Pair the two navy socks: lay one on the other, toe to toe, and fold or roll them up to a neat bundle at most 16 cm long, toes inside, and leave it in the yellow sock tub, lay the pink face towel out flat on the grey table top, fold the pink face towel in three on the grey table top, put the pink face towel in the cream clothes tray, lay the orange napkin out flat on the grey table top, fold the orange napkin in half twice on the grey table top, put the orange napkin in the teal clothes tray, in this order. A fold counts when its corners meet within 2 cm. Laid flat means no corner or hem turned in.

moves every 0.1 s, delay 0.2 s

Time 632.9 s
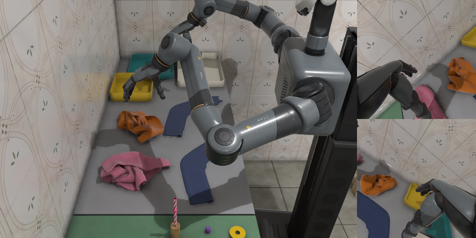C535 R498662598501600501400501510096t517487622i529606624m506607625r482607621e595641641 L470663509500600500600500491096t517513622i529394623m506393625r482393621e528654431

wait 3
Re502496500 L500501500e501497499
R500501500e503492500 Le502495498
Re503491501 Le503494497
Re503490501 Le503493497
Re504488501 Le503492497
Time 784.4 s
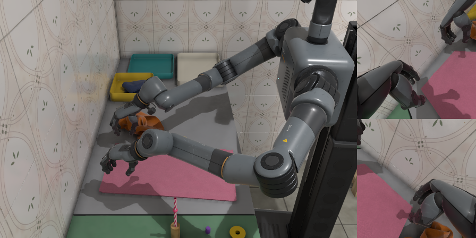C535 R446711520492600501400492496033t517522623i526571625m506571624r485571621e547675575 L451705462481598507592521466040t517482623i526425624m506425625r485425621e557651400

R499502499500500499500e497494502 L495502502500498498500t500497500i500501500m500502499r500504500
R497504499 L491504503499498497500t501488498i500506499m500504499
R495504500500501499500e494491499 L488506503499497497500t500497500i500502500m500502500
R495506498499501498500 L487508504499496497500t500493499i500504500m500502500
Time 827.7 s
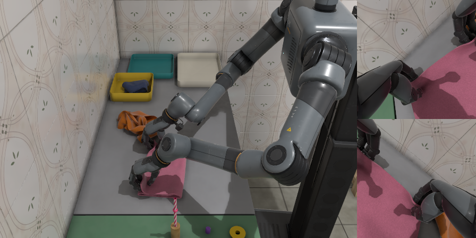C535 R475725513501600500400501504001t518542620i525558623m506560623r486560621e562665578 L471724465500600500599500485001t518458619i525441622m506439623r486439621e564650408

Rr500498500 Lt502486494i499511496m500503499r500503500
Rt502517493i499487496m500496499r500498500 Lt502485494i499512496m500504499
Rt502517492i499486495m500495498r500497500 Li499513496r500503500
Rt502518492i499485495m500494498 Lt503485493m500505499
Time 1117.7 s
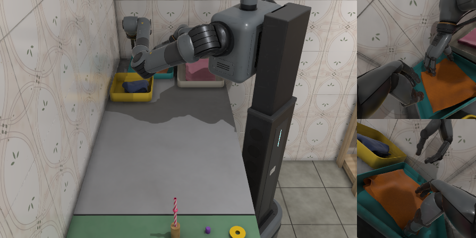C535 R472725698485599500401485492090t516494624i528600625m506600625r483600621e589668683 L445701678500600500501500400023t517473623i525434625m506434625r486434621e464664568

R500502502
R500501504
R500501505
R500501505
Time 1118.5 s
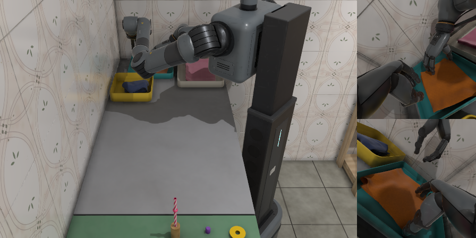C535 R471725701485599500401485492090t518494624i528600625m506600625r483600621e588667683 L445701678500600500501500400023t517473623i525434625m506434625r486434621e464664568

Rt499500500
hold
hold
R500501501
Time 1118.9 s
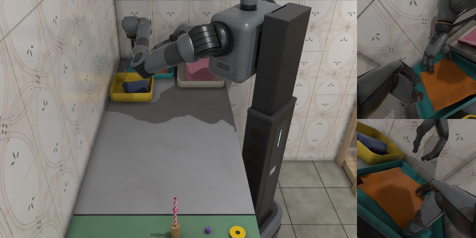C535 R471725702485599500401485492090t517494624i528600625m506600625r483600621e588667684 L445701678500600500501500400023t517473623i525434625m506434625r486434621e464664568

R499501503501500501500t499500500
R498501505502501501500
R498501505502501501500
R498501505502500501500
R498501505502500501500
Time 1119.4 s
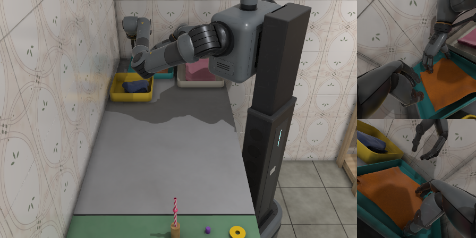C535 R471725703485599502401485493091t517493623i528600625m506600625r483600621e587667683 L445701678500600500501500400023t517473623i525434625m506434625r486434621e464664568

R498501505502501501500t499501500
R497501505502501500500
R497501505502501500500
R498501505503501501500
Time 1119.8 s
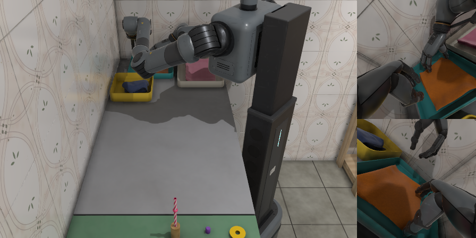C535 R470725705484599504401485494091t516493623i528600625m506600625r483600621e586667683 L445701678500600500501500400023t517473623i525434625m506434625r486434621e464664568

R498500505t500501501
R498501504502500501500
R498501505502501501500
R498501505502501501500
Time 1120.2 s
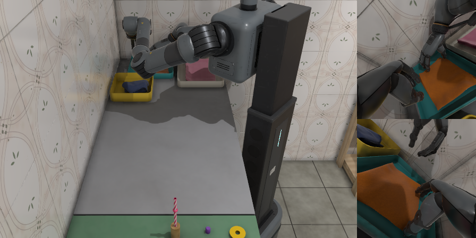C535 R469725707484598508401484494090t516493624i528600625m506600625r483600621e585667683 L445701678500600500501500400023t517473623i525434625m506434625r486434621e464664568

R498501504
R499501502501500500500
R500501501501500500500
R500501500
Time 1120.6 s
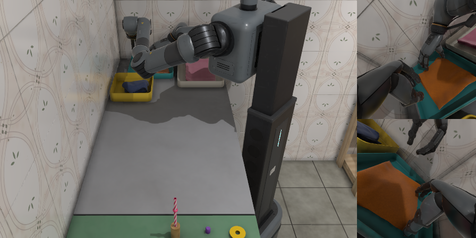C535 R468725709484598510401484495090t516494624i528600625m506600625r483600621e585667683 L445701678500600500501500400023t517473623i525434625m506434625r486434621e464664568

Rt501501500
hold
Lt500506502i501493502m500505497r500502499
Lt499519502i502479502m500517483r501515490
Lt500528501i503468500m500520468r502526470
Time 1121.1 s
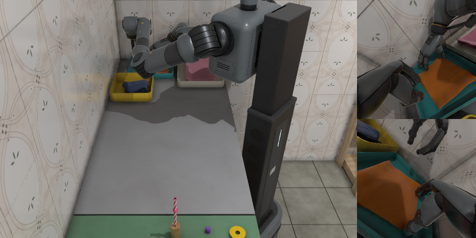C535 R468725709484598511401484495090t516494624i528600625m506600625r483600621e585667683 L445701678500600500501500400023t517473623i525433625m506434624r486434621e464664568

Lt500530498i503470497m500516459r501524458
Lt501524496i502481497m500506469r500511461
Lt500514497m500502486
Lm500501494r500500491
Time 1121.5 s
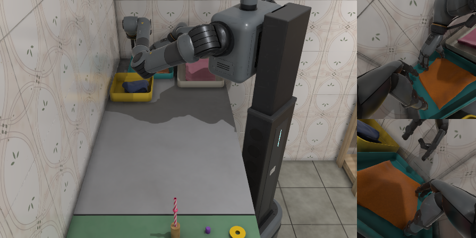C535 R468725709484598511401484494090t517494624i528600625m506600625r483600621e585667683 L445701678500600500501500400063t517507624i529397624m506456581r487462579e464664568

Lm500500497r500499495
hold
hold
hold
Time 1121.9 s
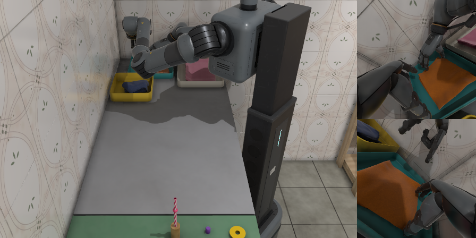C535 R468725709484598511401484494090t517494624i528600625m506600625r483600621e585667683 L445701678500600500501500400071t517513622i529395624m506456575r487460567e464664568

hold
Rt501500501
hold
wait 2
Rt501500500
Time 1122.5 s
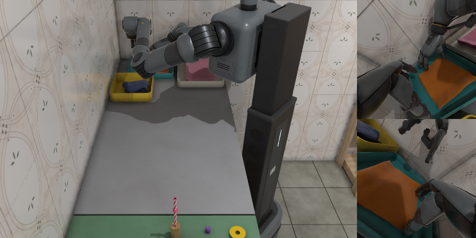C535 R468725709484598511401484494090t517494624i528600625m506600625r483600621e585667683 L445701678500600500501500400071t517513622i529395624m506456575r487460567e464664568

hold
hold
hold
hold
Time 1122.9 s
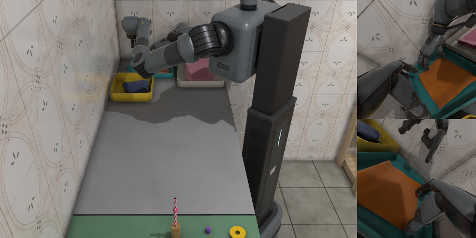C535 R468725709484598511401484494090t517493624i528600625m506600625r483600621e585667683 L445701678500600500501500400071t517513622i529395624m506456575r487460567e464664568

hold
hold
hold
Rt501501500
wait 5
L505501499t500491502i499507501
L510501498500501500500t500485502i499512501
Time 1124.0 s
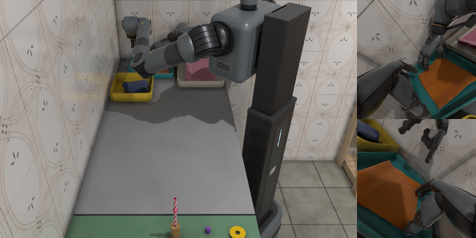C535 R468725709484598511401484494090t517493623i528600625m506600625r483600621e585667683 L445701678500600500501500400071t517513622i529395624m506456575r487460567e464664568

L516501497500502501500t500483502i499515501
L520501497500503501500t500487500i499512500
L523503496499503500500t500490500i499512500
Rt500502501 L524504496499503499500t500489500i499511500
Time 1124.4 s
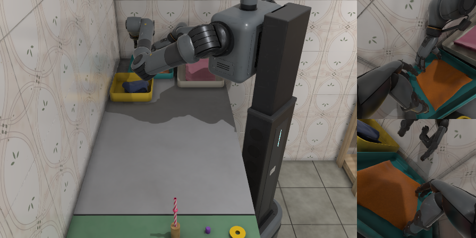C535 R468725709484598511401484494090t517493623i528600625m506600625r483600621e585667683 L452701677499600500498500400046t517496624i527411625m506456575r487460567e465666566

L524505498500503500500t500487500i499512500
L523507499500504500500i499512500
L523507499500504500500t500493500i499512500
L523506499500503500500t500494500i499512500
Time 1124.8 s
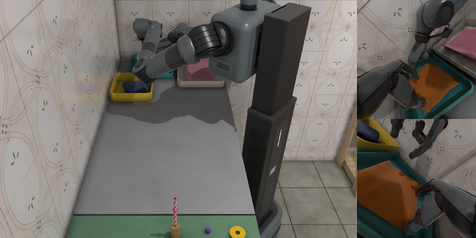C535 R468725709484598511401484494090t517494624i528600625m506600625r483600621e585667683 L462703676499600499493499400025t517482624i526425625m506456575r487460567e467669565

L523508498500503500500t500492500i499511500
L523509497500503500500t500489500i500506500
Rt501501500 L523511497500503499500t500497499i500504499
L522513498500503499500t501489497i499513496m500500498r500500498
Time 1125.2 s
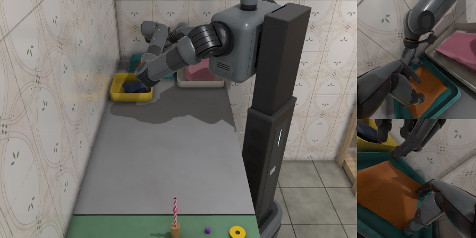C535 R468725709484598511401484495090t517494624i528600625m506600625r483600621e585667683 L472707675499600500489499401010t517474624i525438625m506456575r487460567e469672563

L520515499500503500500t500497500i500501500m500500499r500500499
Rt501500500 L519517498t500494499i500504499
L514518499500502500500t501489497i500509496m500500498r500499498
L509518500t499502501i500497501m500500501r500500501
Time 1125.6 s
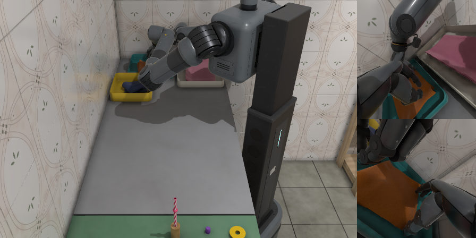C535 R468725709484598511401484495090t517494624i528600625m506600625r483600621e585667683 L481713674499600500485499401001t517467623i524443624m506456574r487460566e472676562

L505515500t499503501
L503511499t499505502i501491503
hold
L500502500
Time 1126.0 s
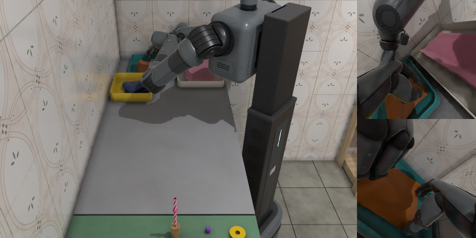C535 R468725709484598511401484494090t517494624i528600625m506600625r483600621e585667683 L484719674499600500484499401001t517467623i525441625m506456575r487460567e474678562

hold
hold
L500500500500498500500
Rt500501501 L500501501501496500500
L500502501501495500500
